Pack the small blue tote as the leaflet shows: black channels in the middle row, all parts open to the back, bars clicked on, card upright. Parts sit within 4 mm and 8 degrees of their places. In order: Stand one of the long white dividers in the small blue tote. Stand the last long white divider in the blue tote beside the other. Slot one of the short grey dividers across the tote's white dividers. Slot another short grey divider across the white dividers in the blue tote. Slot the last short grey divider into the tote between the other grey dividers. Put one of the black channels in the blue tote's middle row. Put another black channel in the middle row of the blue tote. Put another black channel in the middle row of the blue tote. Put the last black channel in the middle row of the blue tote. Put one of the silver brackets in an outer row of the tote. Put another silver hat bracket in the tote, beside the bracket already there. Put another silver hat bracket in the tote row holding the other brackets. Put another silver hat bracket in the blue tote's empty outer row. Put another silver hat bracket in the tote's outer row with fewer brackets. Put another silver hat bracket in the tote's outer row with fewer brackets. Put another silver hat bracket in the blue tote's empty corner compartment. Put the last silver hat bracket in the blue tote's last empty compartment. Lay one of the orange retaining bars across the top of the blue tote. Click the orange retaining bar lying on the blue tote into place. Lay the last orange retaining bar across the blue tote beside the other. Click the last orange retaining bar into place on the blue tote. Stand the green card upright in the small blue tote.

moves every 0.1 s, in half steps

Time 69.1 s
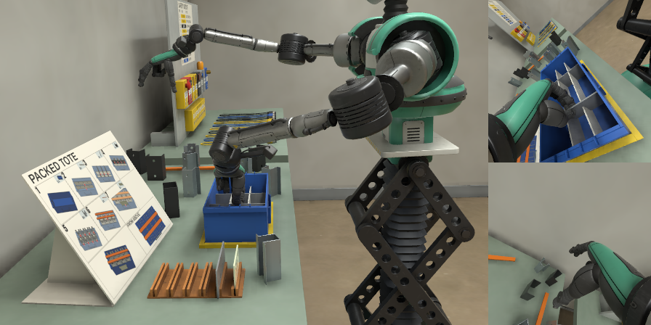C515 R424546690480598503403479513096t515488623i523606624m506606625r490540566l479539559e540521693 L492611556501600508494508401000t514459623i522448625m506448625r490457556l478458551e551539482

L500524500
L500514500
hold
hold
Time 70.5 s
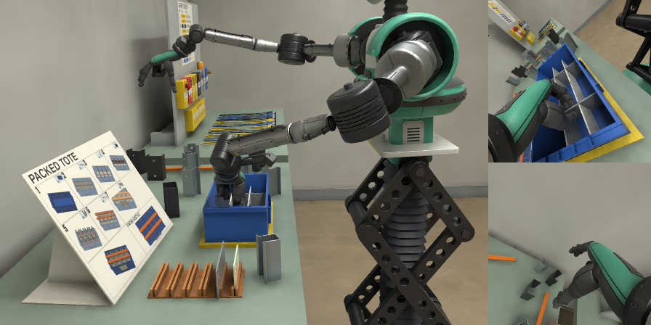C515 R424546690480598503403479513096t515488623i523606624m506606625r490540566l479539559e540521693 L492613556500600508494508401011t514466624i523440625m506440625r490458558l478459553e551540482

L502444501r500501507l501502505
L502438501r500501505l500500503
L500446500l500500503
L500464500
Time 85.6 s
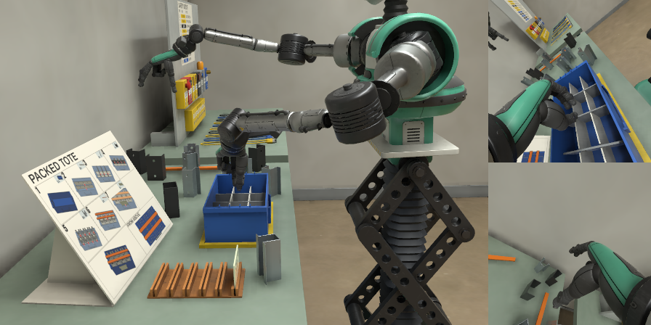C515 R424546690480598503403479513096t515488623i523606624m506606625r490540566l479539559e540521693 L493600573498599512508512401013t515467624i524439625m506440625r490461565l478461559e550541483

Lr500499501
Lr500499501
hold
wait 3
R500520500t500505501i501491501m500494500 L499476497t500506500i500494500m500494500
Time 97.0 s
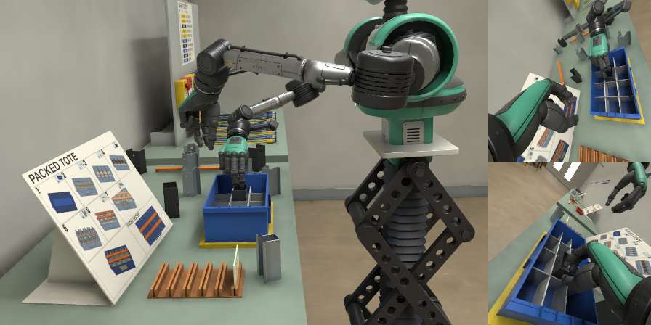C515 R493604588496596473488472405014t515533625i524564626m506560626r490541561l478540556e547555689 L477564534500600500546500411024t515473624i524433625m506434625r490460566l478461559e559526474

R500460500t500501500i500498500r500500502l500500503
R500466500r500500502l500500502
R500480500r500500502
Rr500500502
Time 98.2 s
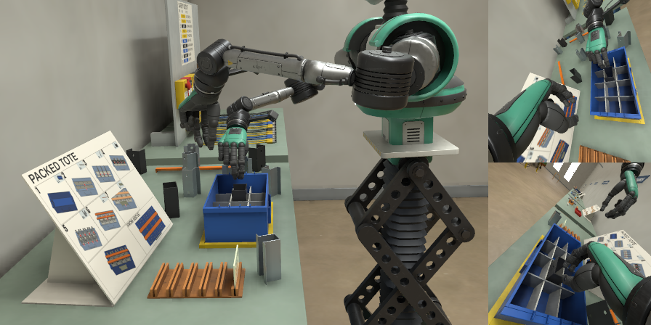C515 R493597588496596473487472405013t515533625i524561626m506561626r490540566l479539559e547552691 L477564534500600500546500411024t515473624i524433625m506434625r490460566l478461559e559526474

R508456559503528499500e533460559
R515472588503542499500e557456580
R519484607503552499500 L502498501
R523496612502556497500
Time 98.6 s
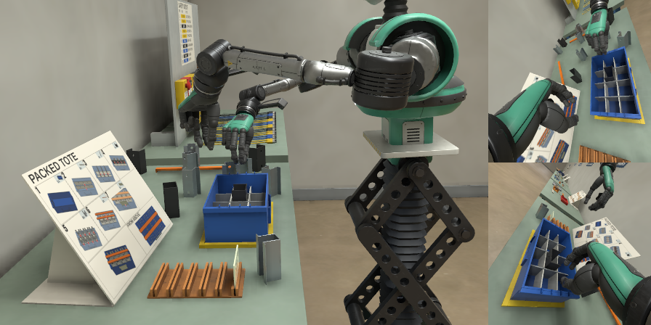C515 R495591604490597476463474411023t515528625i524566626m506566626r490540566l479539559e557544705 L477564534500600500546500411024t515473624i524433625m506434625r490460566l478461559e559526474

R521498614502556497500
R520500613504556498500
R517500613505556496500
R517500613503558495500
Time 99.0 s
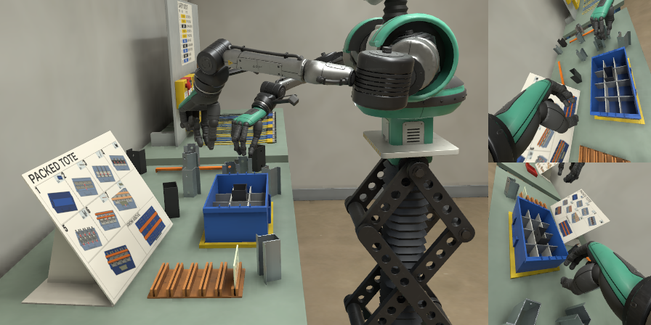C515 R499591627483597483431476431024t515528625i524566626m506566626r490540566l479539559e576537717 L477564534500600500546500411024t515473624i524433625m506434625r490460566l478461559e559526474

R519502614503558495500
R519502614502556497500
R519500614502556497500
R517500613502556497500
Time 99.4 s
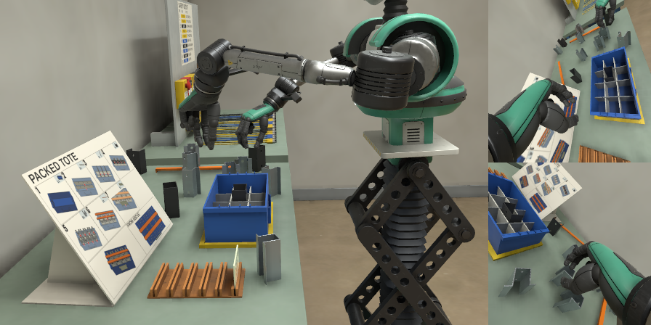C515 R502591650481598492410479463024t515528625i524566626m506566626r490540566l479539559e592528722 L477564534500600500546500411024t515473624i524433625m506434625r490460566l478461559e559526474

R517500613503558495500
R517500613502558494500
R517500613501558496500
R518502616501556496500
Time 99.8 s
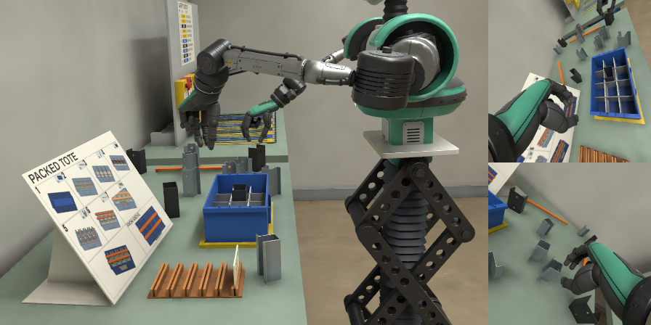C515 R505591673482598500402482501024t515528625i524566626m506566626r490540566l479539559e602519723 L477564534500600500546500411024t515473624i524433625m506434625r490460566l478461559e559526474

R518502616501556496500
R516502615501556496500
R515508609499556497500e517494497
R514520599499550497500
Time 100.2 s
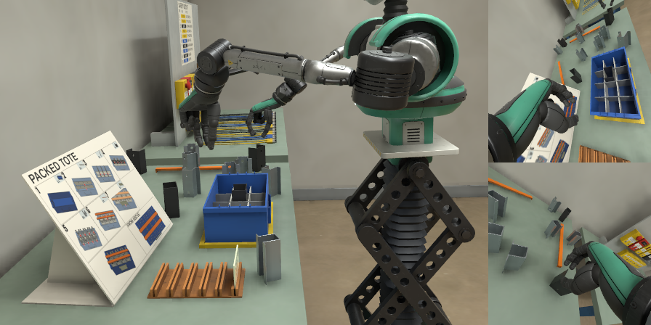C515 R509592696486599506409485538024t515528625i524566626m506566626r490540566l479539559e608514722 L477564534500600500546500411024t515473624i524433625m506434625r490460566l478461559e559526474

R510534570499534497500
R507542539499520497500
R503528514501508498500
R501510503
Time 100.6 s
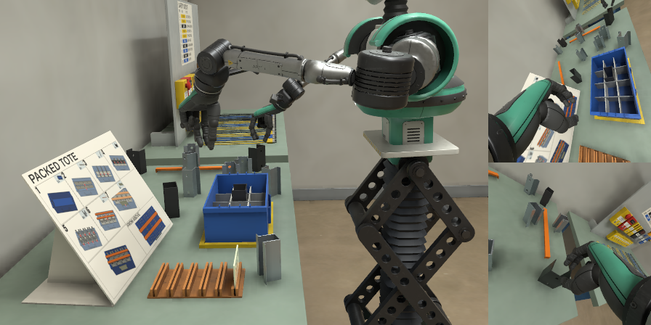C515 R510599707488599507417486553024t515528625i524566626m506566626r490540566l479539559e607516722 L477564534500600500546500411024t515473624i524433625m506434625r490460566l478461559e559526474

hold
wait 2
R500500500
hold
hold
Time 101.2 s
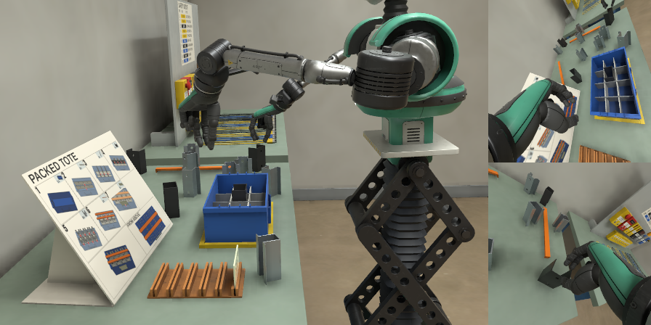C515 R510599706488599508416486553024t515528625i524566626m506566626r490540566l479539559e607516722 L477564534500600500546500411024t515473624i524433625m506434625r490460566l478461559e559526474

R500518500t500506500i500494500m500494500
R499534502500502500500
R499544502t500506500i500494500m500494500
R499538502t500505500i500493500m500494500
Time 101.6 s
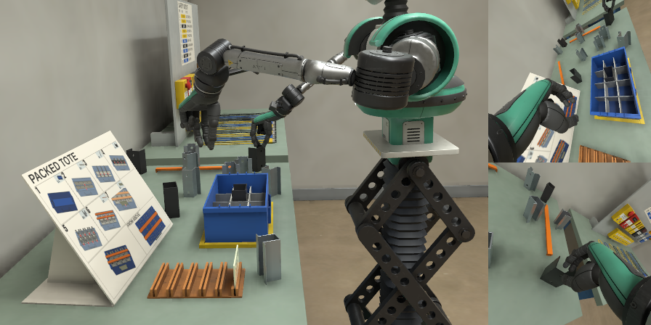C515 R510605707489599508417486554011t515534625i524560626m506560626r490540566l479539559e604518723 L477564534500600500546500411024t515473624i524433625m506434625r490460566l478461559e559526474

R501526498t500505500i500494500m500494500
Rt500505500i500493500m500494500
Rt500505499i499494499m500494499
R500498500t500506499
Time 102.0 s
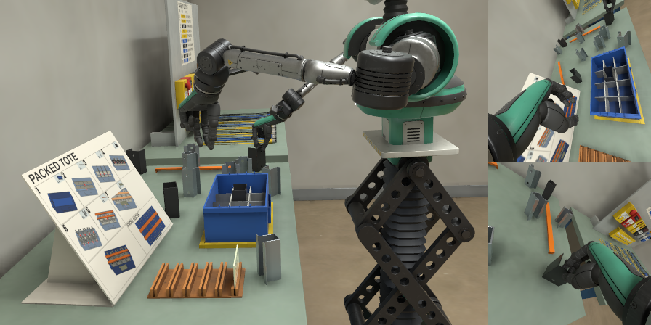C515 R510607706489599508417486554000t515538625i524553626m506553626r490540566l479539559e603520723 L477564534500600500546500411024t515473624i524433625m506434625r490460566l478461559e559526474

Rt501515495i498492497m499493496r500500499l500500499
Rt504529486i496486494m499487492r500500497l500500497
Rt506540476i495480489m498481487
Rt506538477r500500497
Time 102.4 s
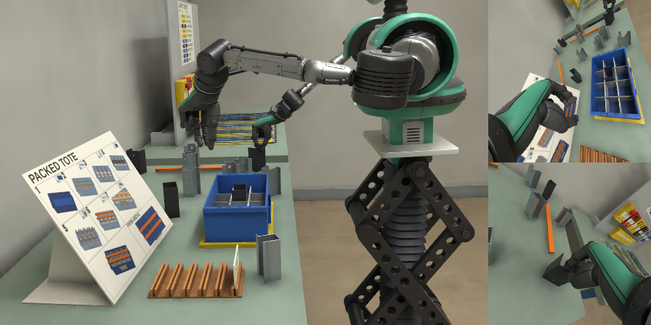C515 R510608707489599508417486554000t515541624i523553625m508552625r490540563l479539557e603520723 L477564534500600500546500411024t515473624i524433625m506434625r490460566l478461559e559526474

Rt505538478i496479489m496481488r500500497l501501498
R500496500m497480488l501501498
R500484500r500500497l501501498
R500470500r500500497l500500498
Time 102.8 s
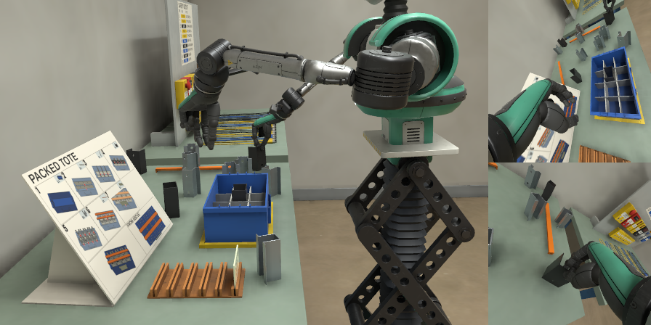C515 R510606707489599508417486554000t515541624i523553625m506552625r490540560l479540554e603519723 L477564534500600500546500411024t515473624i524433625m506434625r490460566l478461559e559526474

R500458500
R502452501r500501498l500500498
R500456500
R500466500
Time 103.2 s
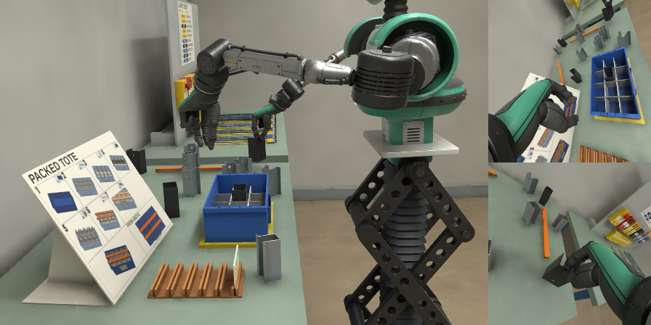C515 R510598707489599508417486554000t515541624i523553625m506552625r490541558l479540552e606516722 L477564534500600500546500411024t515473624i524433625m506434625r490460566l478461559e559526474

R501482498i495479490r499501499l500501499
hold
hold
Rr500501499l500501499
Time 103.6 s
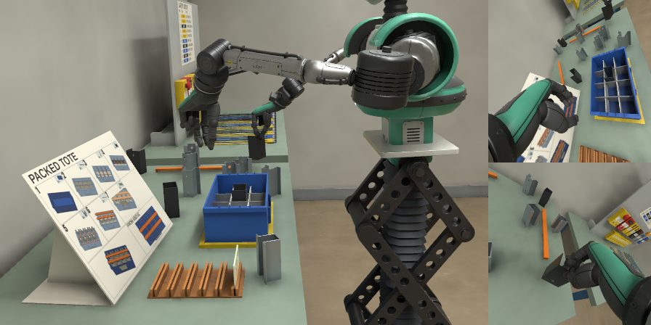C515 R510596706489599508417486554000t515541624i524552626m506553625r490542557l478541552e607515722 L477564534500600500546500411024t515473624i524433625m506434625r490460566l478461559e559526474

hold
R500498500
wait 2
R500474500
R500446500
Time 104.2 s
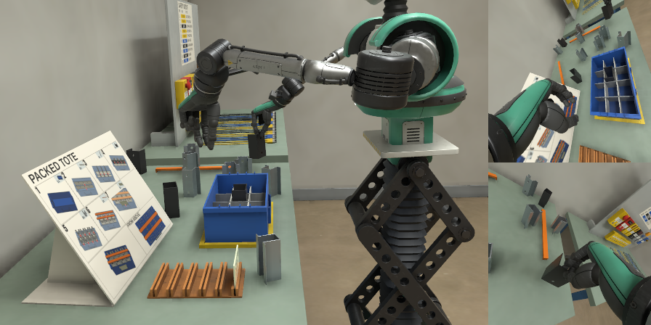C515 R510593707489599508417486554000t515541624i524552626m506553625r490542556l478542551e608515722 L477564534500600500546500411024t515473624i524433625m506434625r490460566l478461559e559526474

R498414496
R496400485499498502500
R487408455499494502500
R477432424500490500500
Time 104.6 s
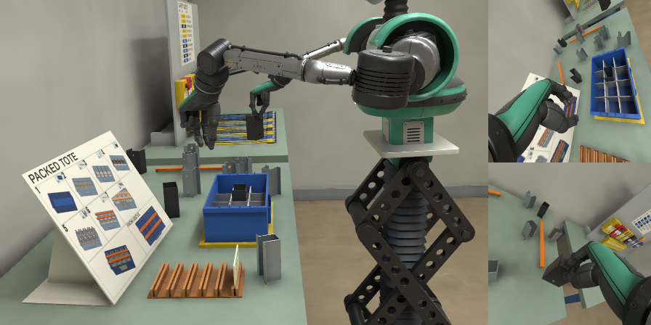C515 R509576701488599507416486552000t515541624i524552626m506553625r490542556l478542551e612511721 L477564534500600500546500411024t515473624i524433625m506434625r490460566l478461559e559526474

R469466396500486500500
R465486389500484500500
R466498383500484500500
R469500382502484501500
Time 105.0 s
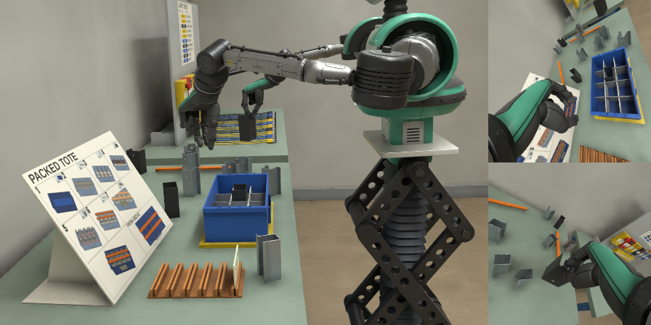C515 R502573679487599506411486543000t515541624i524552626m506553625r490542556l478542551e597521723 L477564534500600500546500411024t515473624i524433625m506434625r490460566l478461559e559526474

R475500381501484503500
R478500380501484503500e396560475
R480498380501484503500
R483498379501482503500
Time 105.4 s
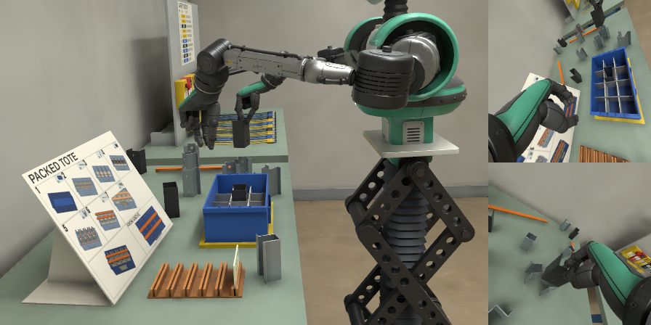C515 R498573655485599506407484532000t515541624i524552626m506553625r490542556l478542551e577533718 L477564534500600500546500411024t515473624i524433625m506434625r490460566l478461559e559526474

R489500378499482502500
R493498379499484502500
R498498380502484501500e408538430
R500498379501484503500e412528423
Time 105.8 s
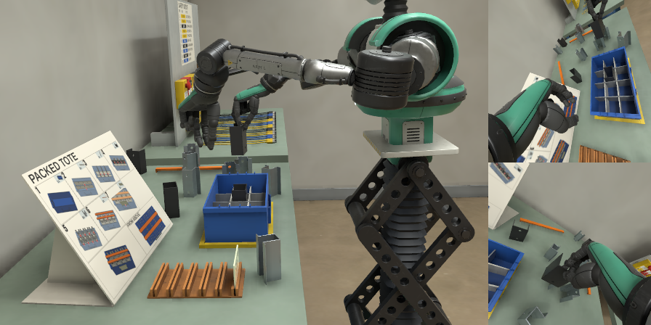C515 R496573631483599504404483521000t515541624i524552626m506553625r490542556l478542551e558543706 L477564534500600500546500411024t515473624i524433625m506434625r490460566l478461559e559526474

R503500379501484503500e420524419
R508500379499484502500e429524413
R510502383499484502500e439520412
R511510391499484502500e450516417
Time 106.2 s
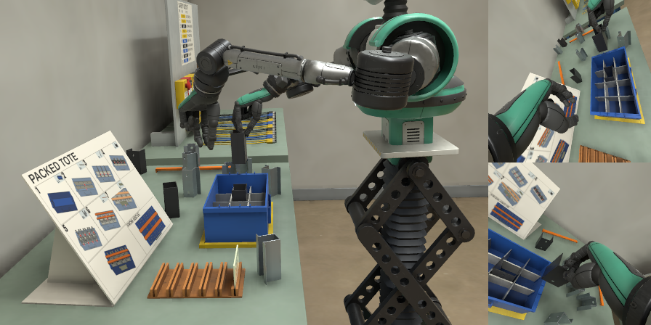C515 R498574607482598502402482511000t515541624i524552626m506553625r490542556l478542551e543548689 L477564534500600500546500411024t515473624i524433625m506434625r490460566l478461559e559526474

R508522421501488503500m498479486r500501500
R504528452501492503500
R504522481
R502508494
